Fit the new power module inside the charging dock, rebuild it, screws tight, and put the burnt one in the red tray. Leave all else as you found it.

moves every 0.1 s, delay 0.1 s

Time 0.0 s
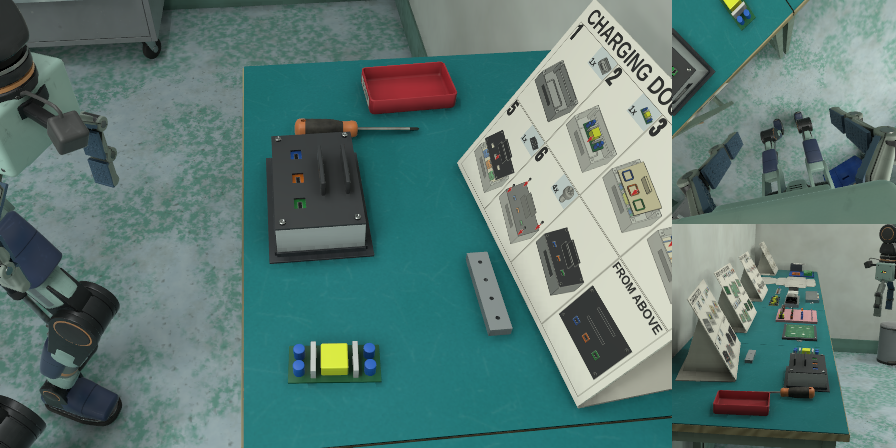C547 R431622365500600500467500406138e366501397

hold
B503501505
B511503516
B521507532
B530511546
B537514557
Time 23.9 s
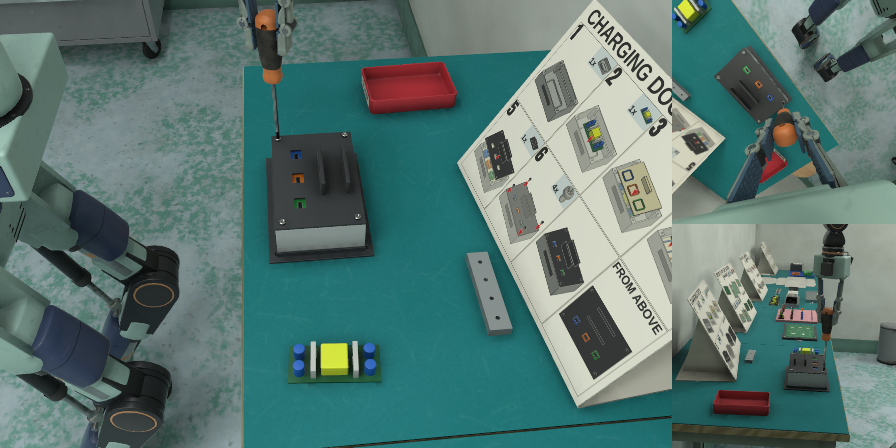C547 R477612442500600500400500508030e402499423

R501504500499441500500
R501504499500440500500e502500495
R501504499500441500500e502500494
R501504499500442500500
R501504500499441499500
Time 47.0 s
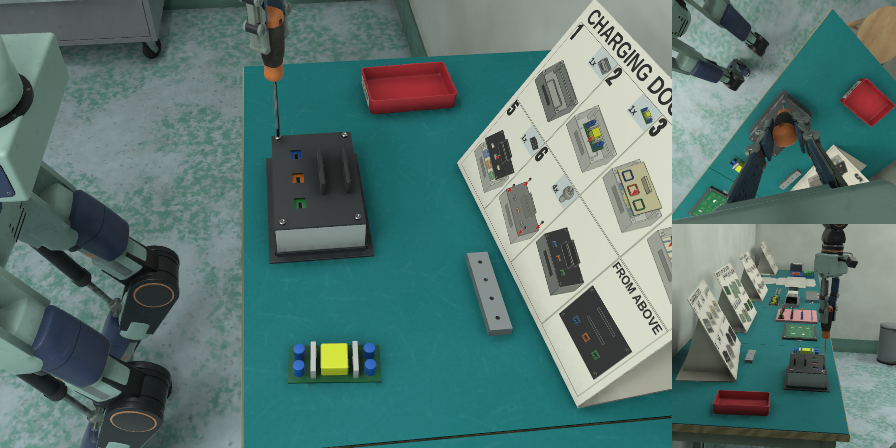C547 R477609443500600500551500586031e404500413

R501491494500538500500
R501489493500548499500
R502489491500552499500
R502491489500554500500
R502495487500554500500
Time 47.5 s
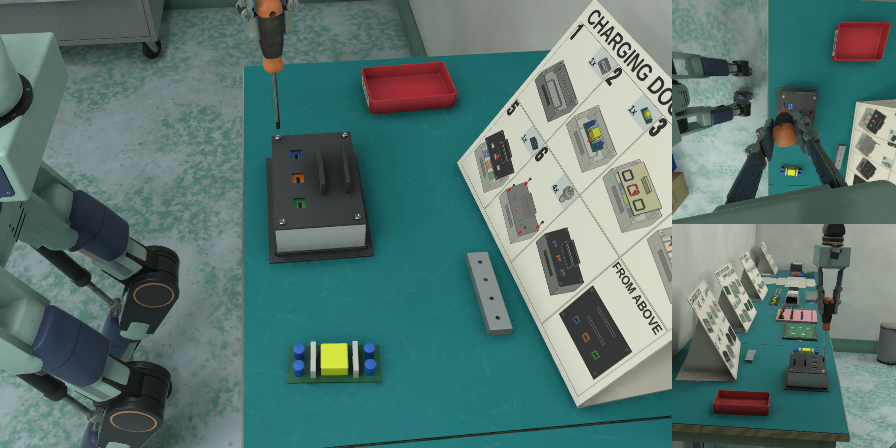C547 R478604439500600500598500522031e400499417

R502498483500555500500
R502499482500555499500
R502500481500555499500
R502500481500555500500
R502500481500554500500
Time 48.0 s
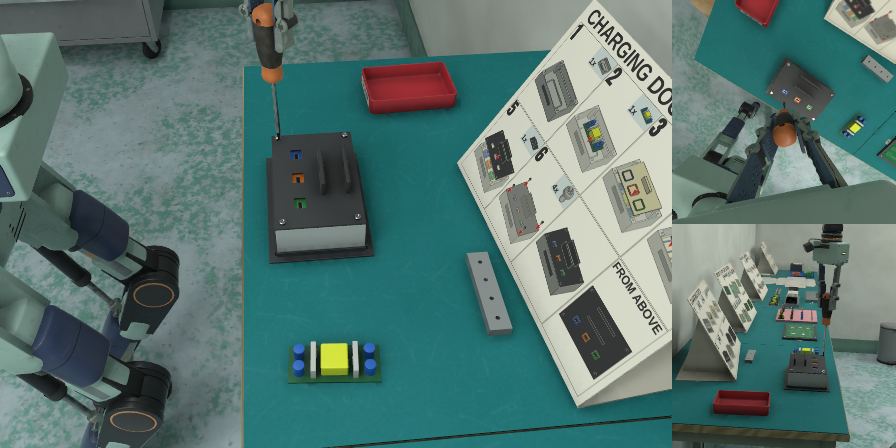C547 R479603429500600500567500426031e399498417

R502500481500555500500
R501499482499554499500
R501499482499555499500
R500500482500554500500
R501500482500554500500
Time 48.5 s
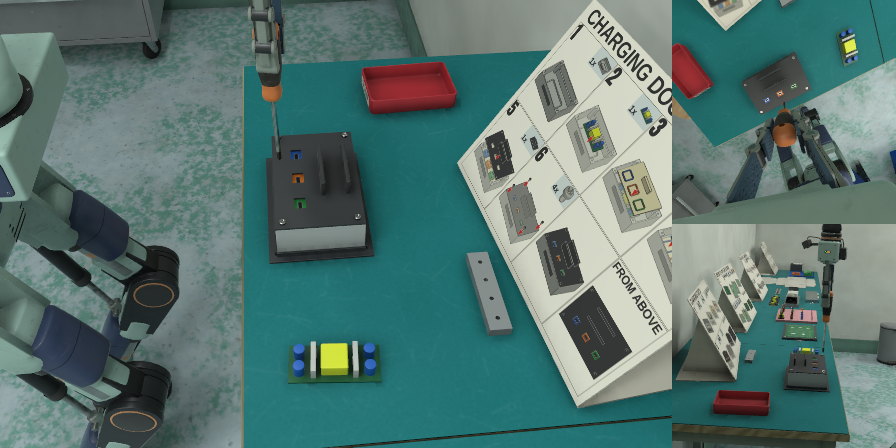C547 R480603419500600500469500405031e399499416

R501500482500555499500
R500500482500555499500
R500499482500555499500
R501500482500555500500
R501501483500555500500e503501493
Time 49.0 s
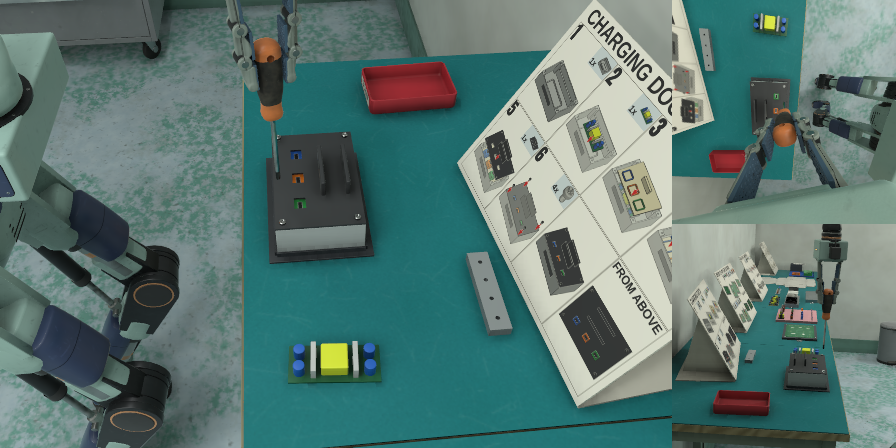C547 R480603409500600500402500479031e399499415

R501505485500555499500
R500509487500554499500
R501513490500552500500
R501514491499548500500
R501511494499532500500
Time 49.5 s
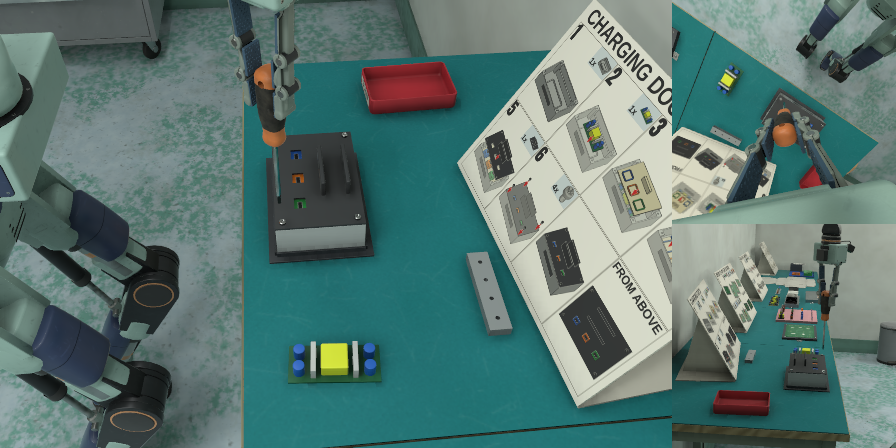C547 R481607402500600500431500573031e403500412

R499506497500516499500
R499503499500507499500
hold
hold
hold
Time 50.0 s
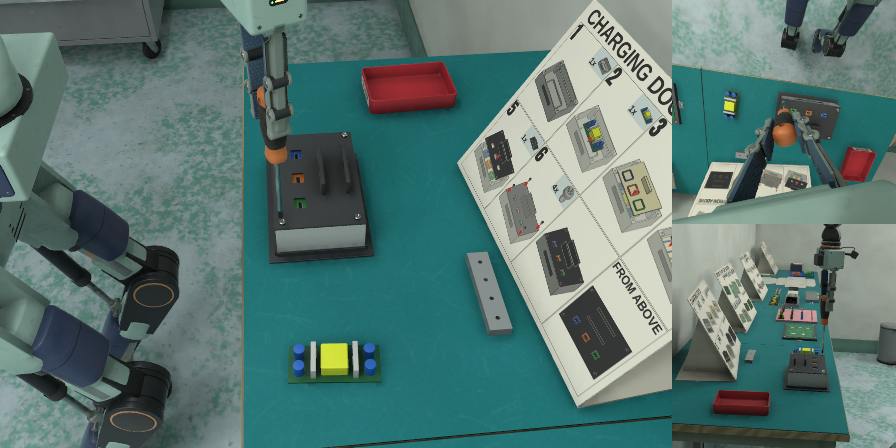C547 R481610400500600500450500587031e403500412

hold
R501501499
R501502498
R500506498
R500509500
R500507500
R500505500500500501500
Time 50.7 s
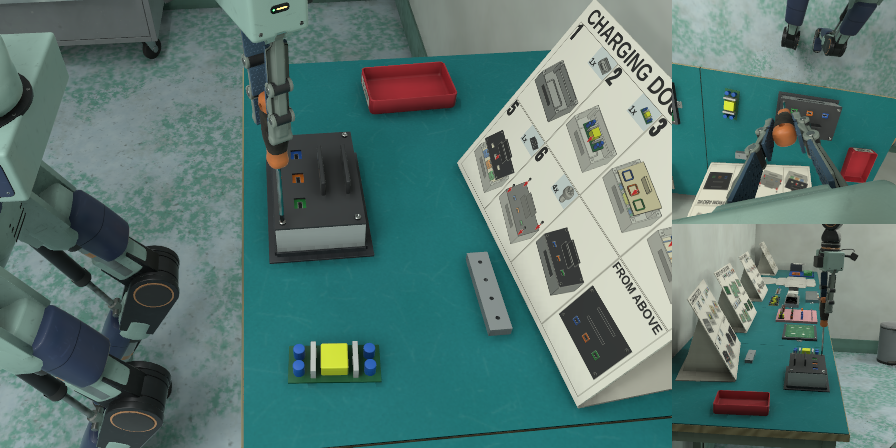C547 R481612400501600500450501587031e404500412

hold
hold
R500505499500476501500
R501505499500451501500
R501505499500443501500
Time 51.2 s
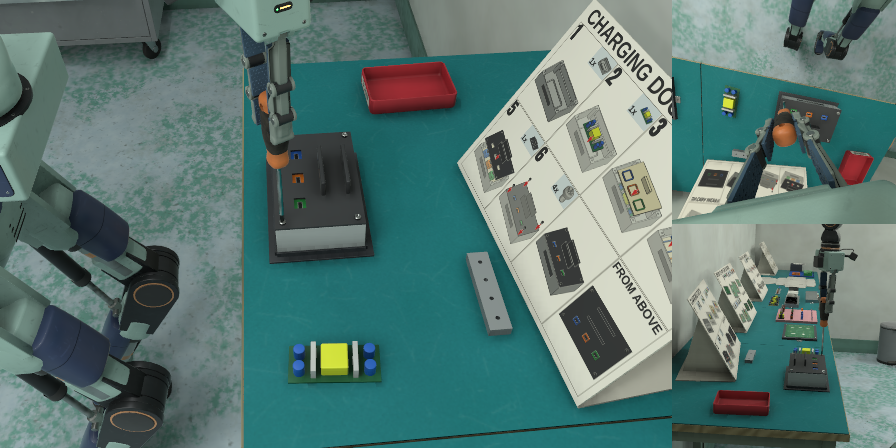C547 R481612400500600500430500571031e405500411

R501505499499442500500e501502492
R501505499499441500500
R501505499500442500500
R501505499499441500500
R501504500499442500500
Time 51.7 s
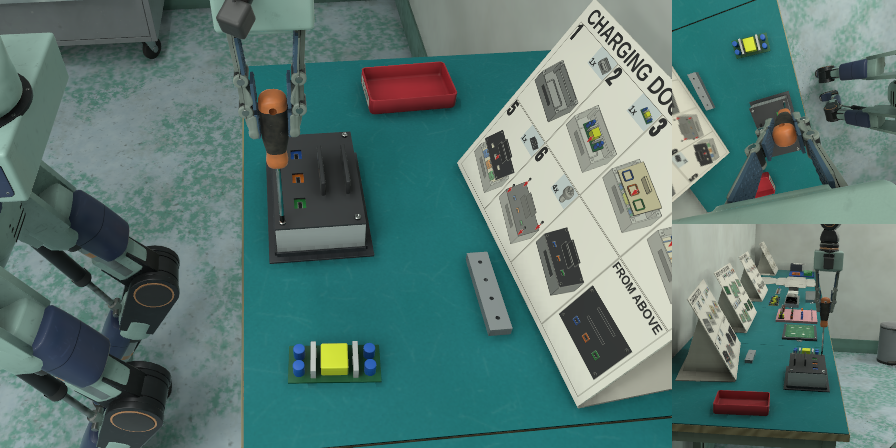C547 R482612400500600501405500469031e405501408

R501504500499442500500
R501504500499441500500
R501504500499441500500e500501491
R501505500499442500500e500502489
R500505499500442500500
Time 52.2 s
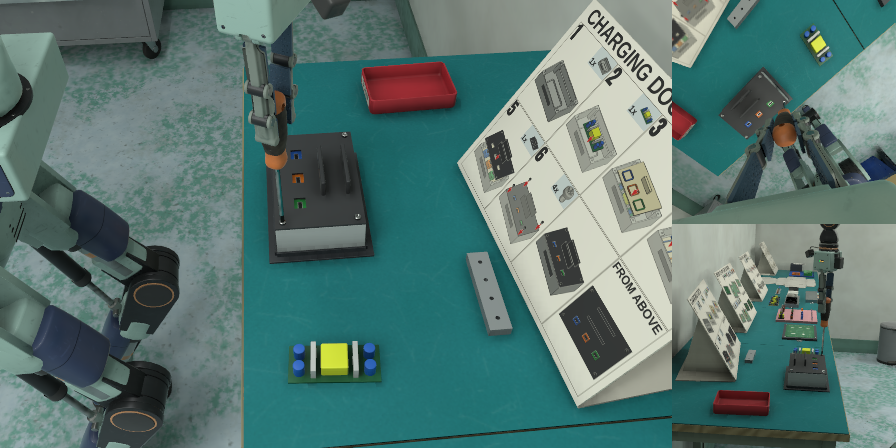C547 R482612400500600500485500401031e405501404

R500505500500442500500
R500505500499441500500
R500505500499441500500
R500505500500442500500e499503487
R500505500500442500500e498504484
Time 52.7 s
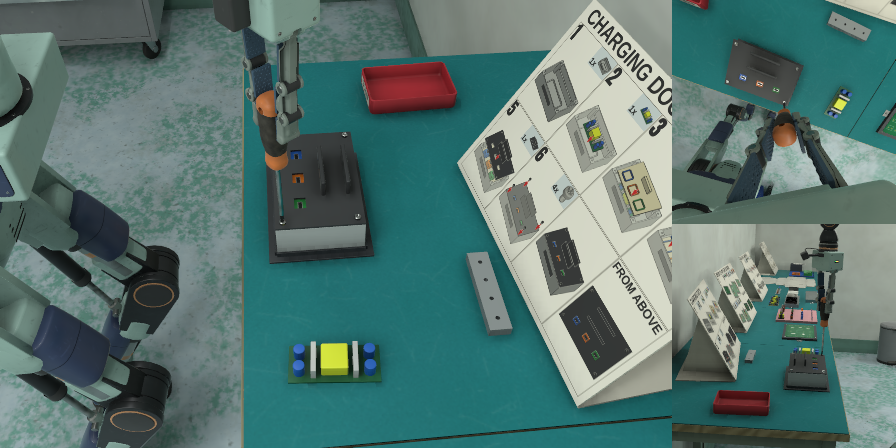C547 R482612401499600501581501442031e404502399

R500505500500442500500e498504484
R499505499500441500500e498504483
R499505499500442500500e498506480
R499504499500446500500e498507479
R500500499500466500500
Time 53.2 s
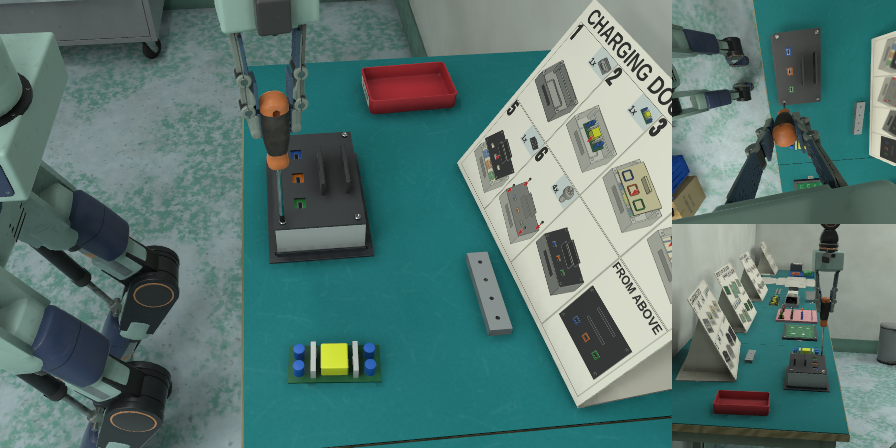C547 R482611401499600500589500546031e403505389

R500495499500492499500
R500494500499523499500
R500496501499546499500
R501499502500555500500
R501499500500557500500
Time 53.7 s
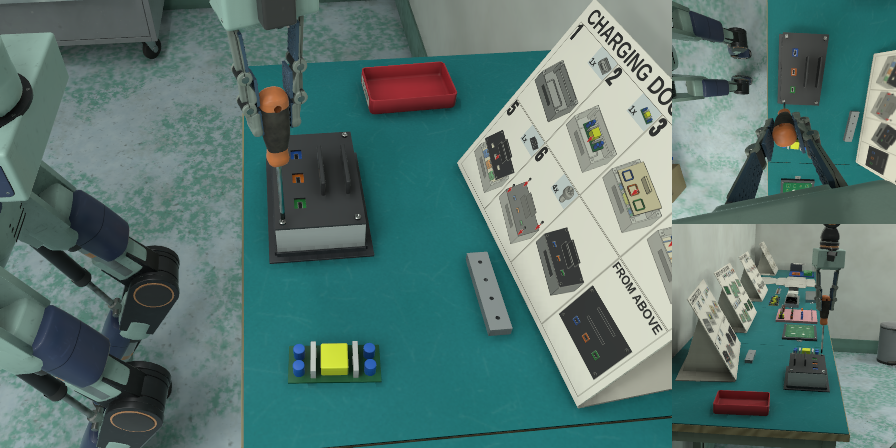C547 R482610401500600500598500520031e402503396

R502499499500558499500
R501500499500558499500
R500500499500558500500
R501500499500558500500e502499506
R501500499500557500500
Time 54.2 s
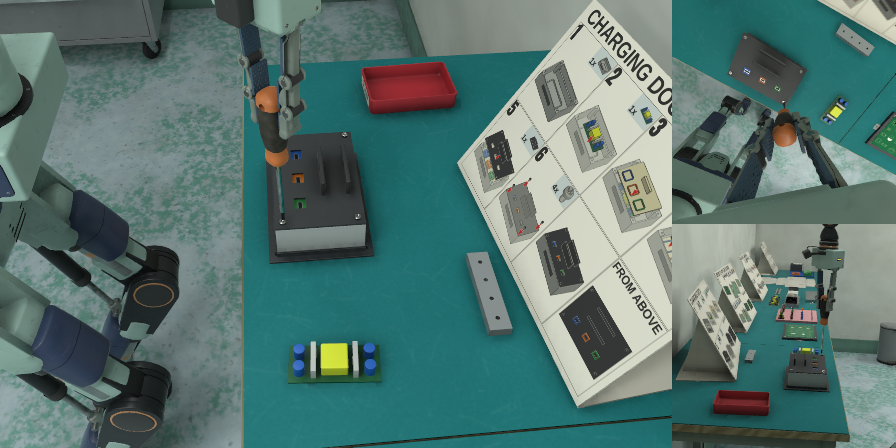C547 R483610400500600500562500421031e403501403

R500500499500558499500
R500499499500558499500
R499499499500557500500
R500500499500558500500
R500501500500558499500
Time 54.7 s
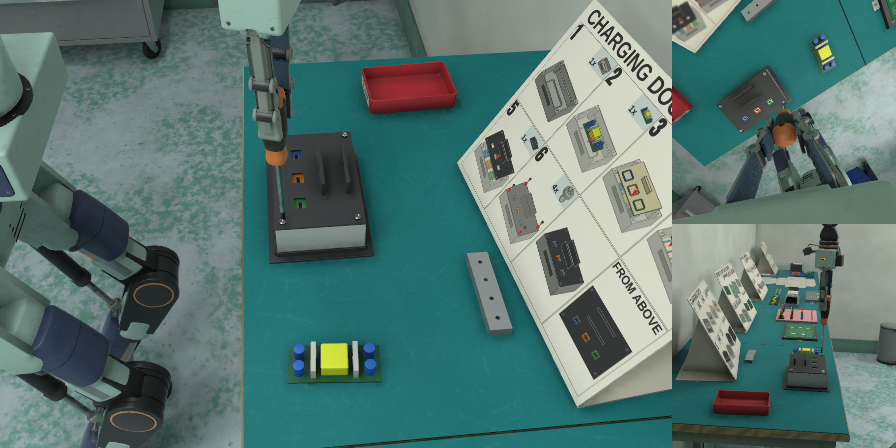C547 R482610399500600500458500409031e404501407

R499500500500558499500
R498500499500558500500
R498500500500558500500e499500501
R499500500500558500500
R498500500500557499500
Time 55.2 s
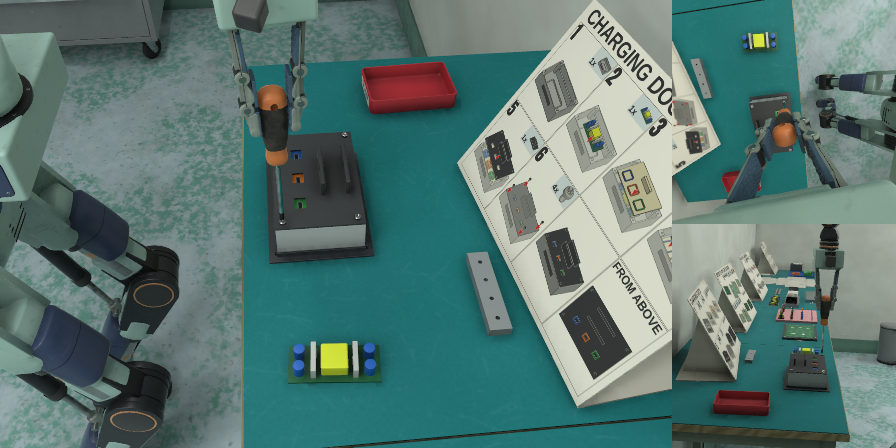C547 R482610399500600500400500498031e404500409

R499500501500558499500
R499500501500559500500
R499501501500553500500
R500505501500533500500
R500508501
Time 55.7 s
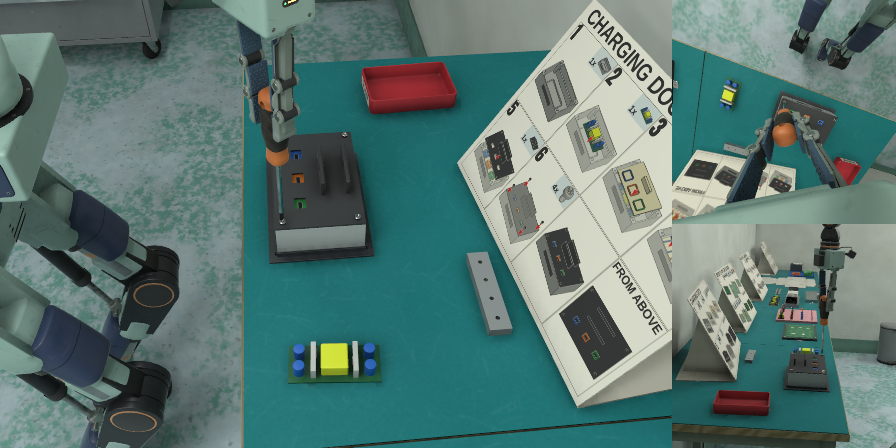C547 R481611400500600500447500585031e404500411

R500506500
R499504500500500500500
hold
hold
R501504499500475501500
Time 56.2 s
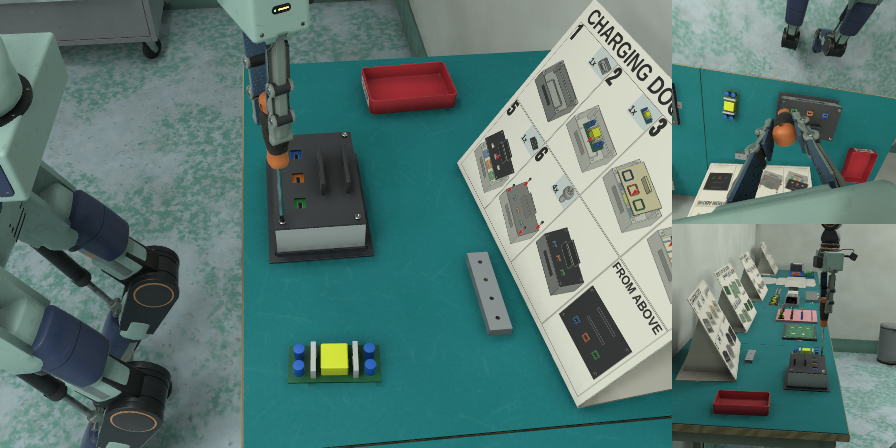C547 R481612400500600500450500587031e404500411

R501504499500450501500
R501504499500442500500
R500504499500442500500e500501492
R501504499500442500500
R501504499500441500500
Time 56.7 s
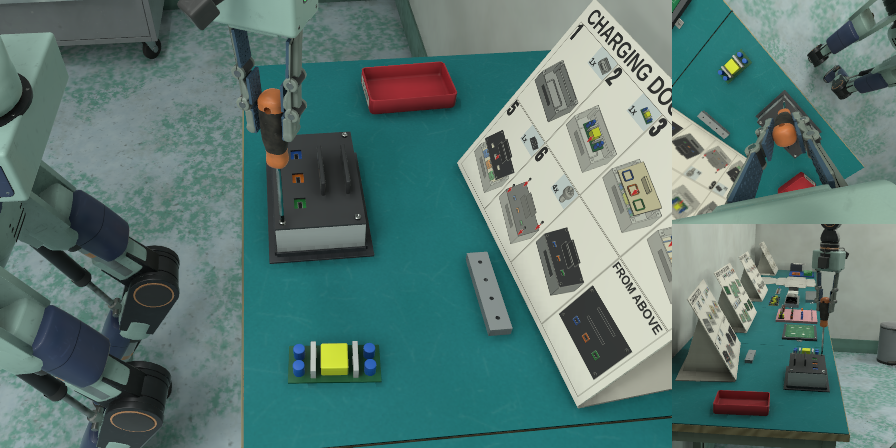C547 R482612400500600500401500514031e404500408

R501505500499441500500
R501505500499440500500
R502505499499440500500e501502491
R501505499500441500500e501502489
R501505500500441500500e500502491
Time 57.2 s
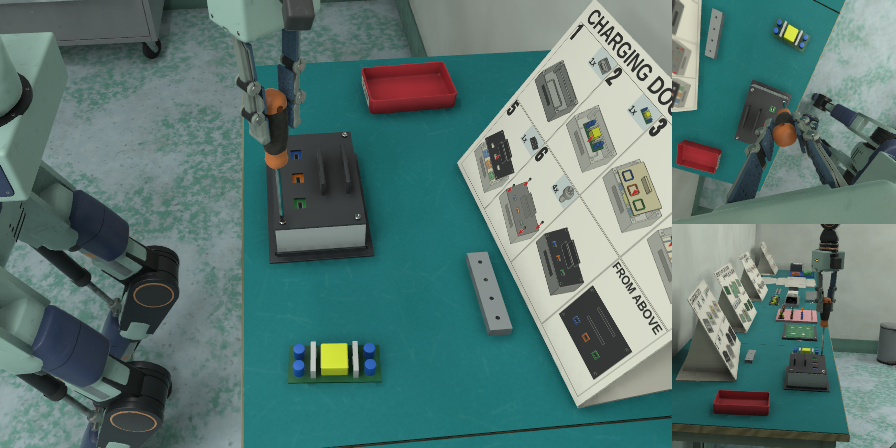C547 R482612400500600500444500417031e405501404

R501505501499442500500e500502492
R501505501499441500500
R500505500500441500500
R500505500500442500500
R500505500500442500500e499503487
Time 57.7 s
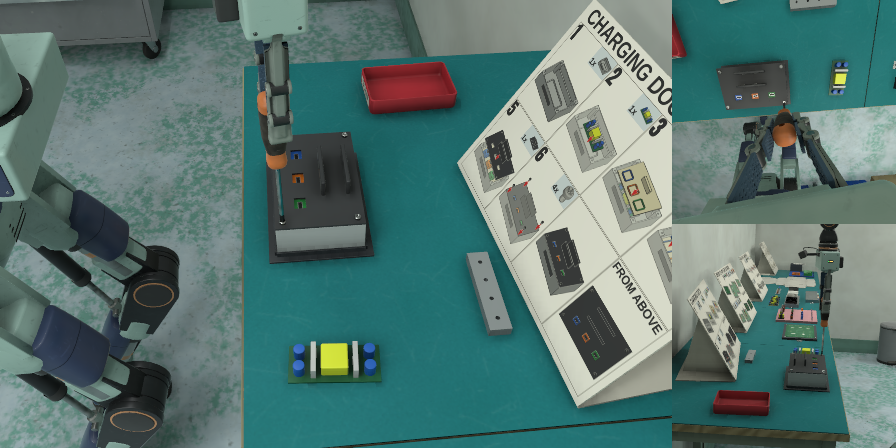C547 R482611400500600500548501412031e404502400

R500505500500440500500e498504483
R500505499500441500500e498505483
R499505499500441500500e498505482
R499505499500441500500e498507479
R499506499500441500500e498509476
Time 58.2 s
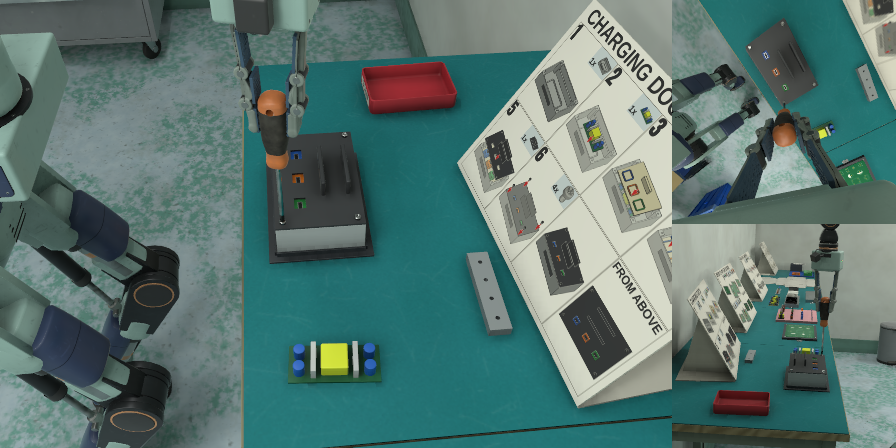C547 R482611401500600500600500504031e403505391

R499505499500445500500e499510475
R500500499500465500500
R500495499501491500500
R500494500500522500500
R500496501499546499500
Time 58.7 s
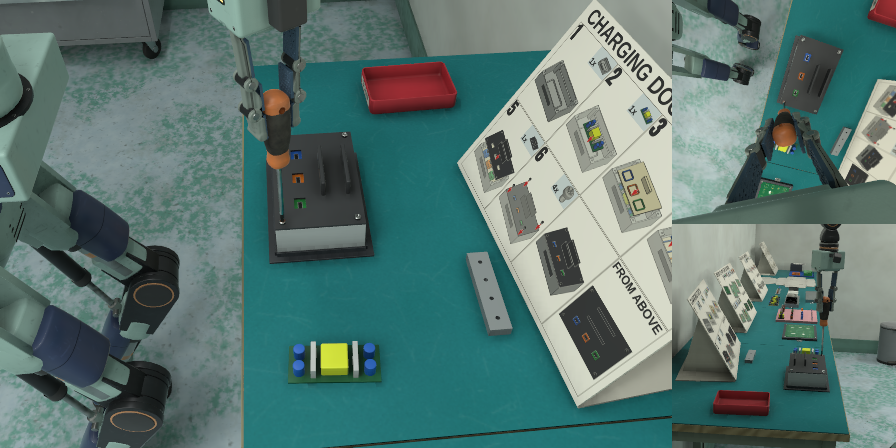C547 R482610401500600501582500557031e402506387

R502499501499556499500
R502500500500558499500
R501499499500557499500
R501499499500558499500
R501500499500557499500
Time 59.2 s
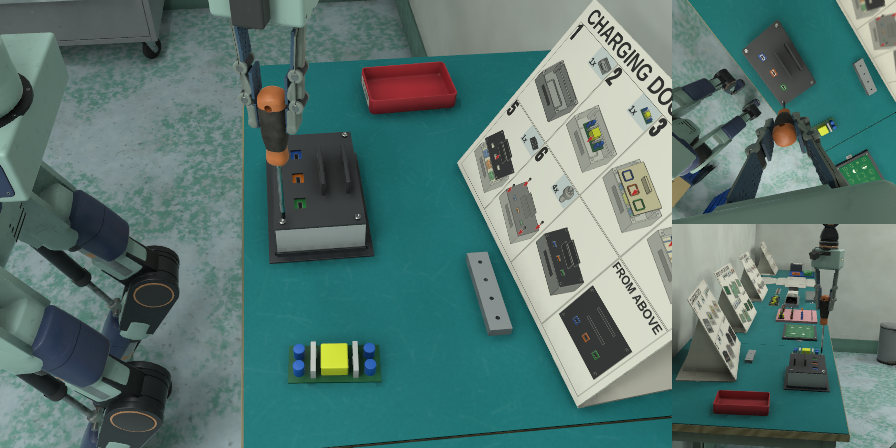C547 R482610401500600500590500456031e403502399

R501500499500558500500e502499507
R501500499500557500500
R500500498500558500500
R500499499500558499500
R500499499500557499500
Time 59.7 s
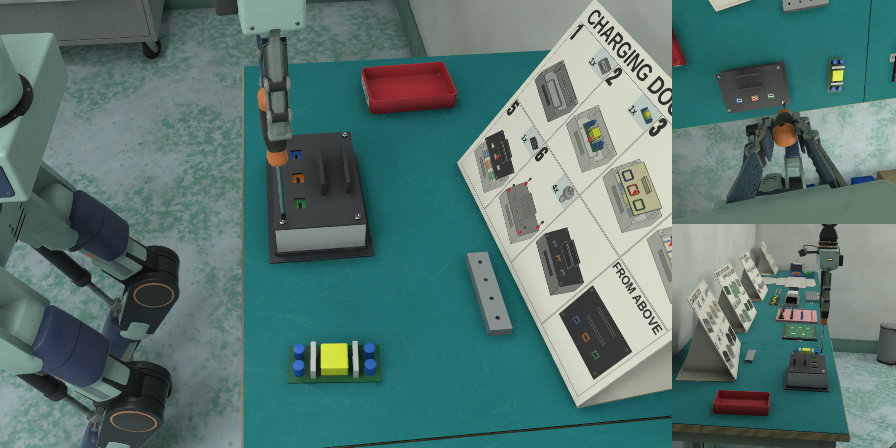C547 R483610400500600500501500400031e404501404

R499500499500558499500
R499500499500558499500
R499500499500558500500
R499500500500558500500
R499500500500558499500e499499502
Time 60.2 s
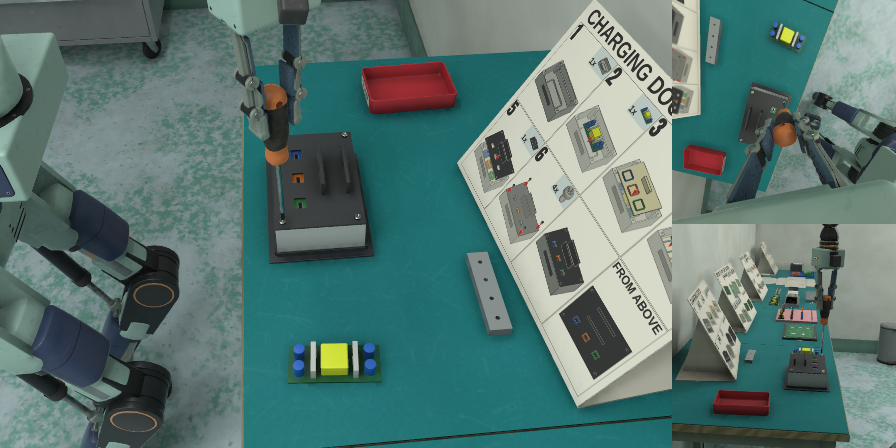C547 R482610399500600500411500455031e404500408

R498500500500557499500
R498500500500557500500
R499500502500558500500
R499500501500558499500
R499501501500554499500
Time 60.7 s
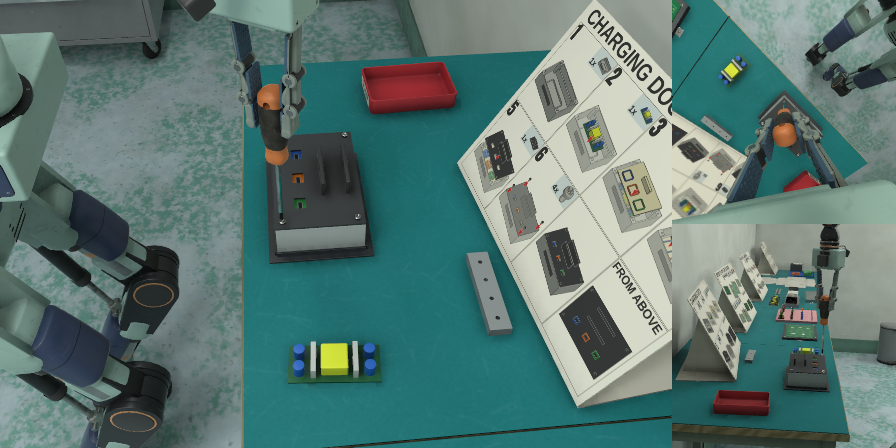C547 R482610400500600500419500559031e403500410

R499505501500534500500
R500509500
R500507500500502500500
hold
hold
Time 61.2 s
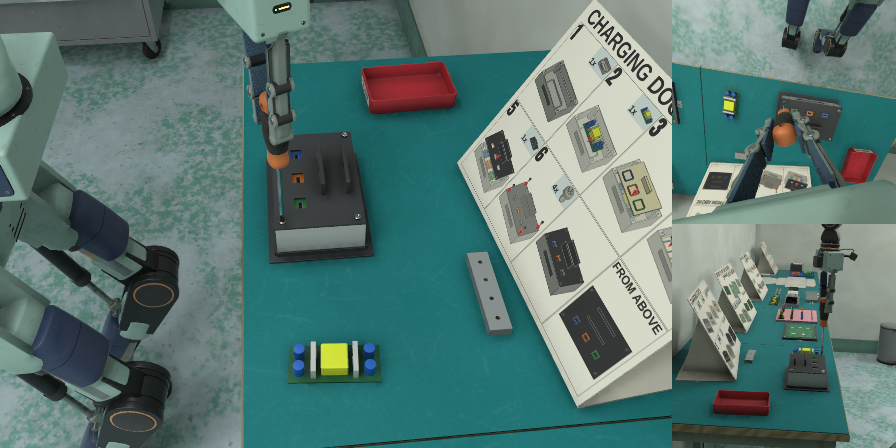C547 R481612400501600500450500587031e404500411

R500504499500475501500
R501504499500450501500
R501504499500442501500e502502491
R501504499499442501500
R501505499500441500500
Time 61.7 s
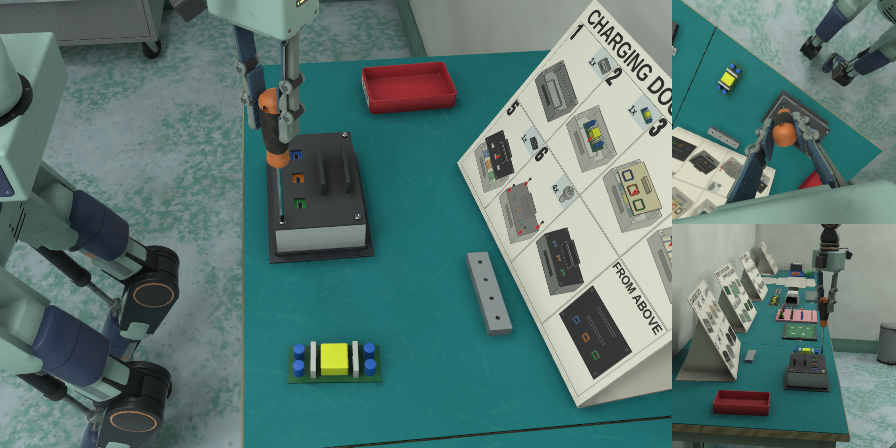C547 R482612400500600500407500536031e404501408

R501505499500440500500
R501505499499441500500
R502505499499441500500e501502491
R502505499499442500500e500502489
R501505499500441500500
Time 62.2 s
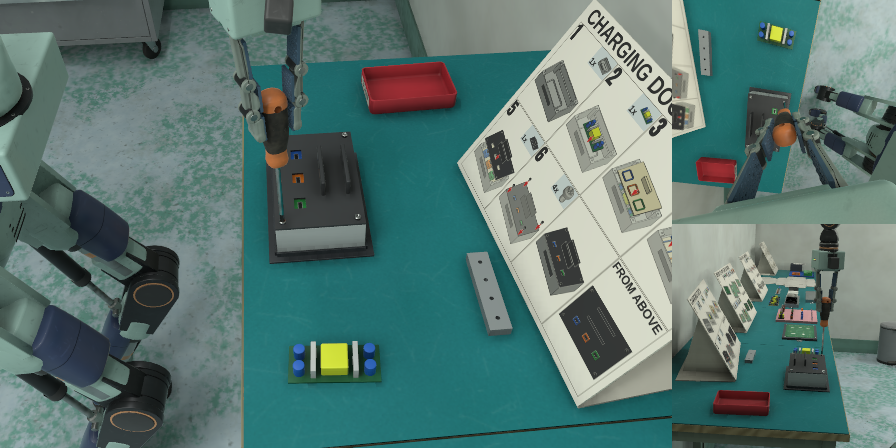C547 R482611400500600500427500432031e405501404

R501505500500440500500
R501505501499441500500
R501505501499440500500
R500505500500441500500e499503487
R500505500500440500500e498504484
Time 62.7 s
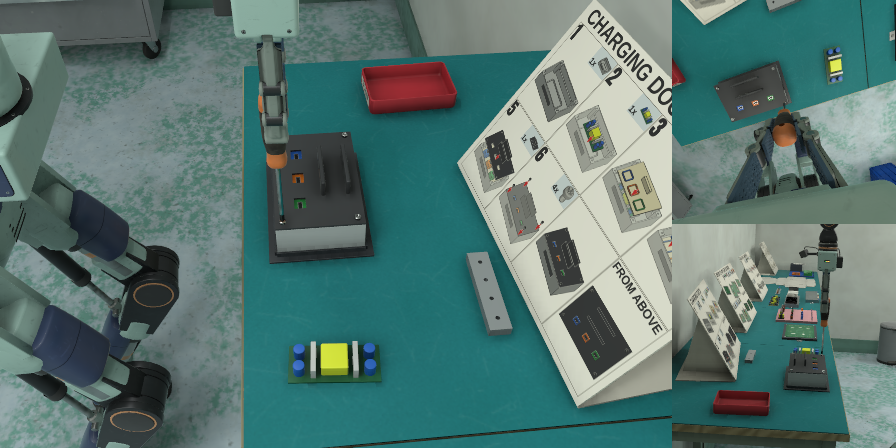C547 R483611401499600500528500404031e404502400

R500505500500441500500e498504484
R500505500500442500500e498505484
R500505499500441500500e498506481
R499506499500441500500e498507478
R499506499500441500500e498508475
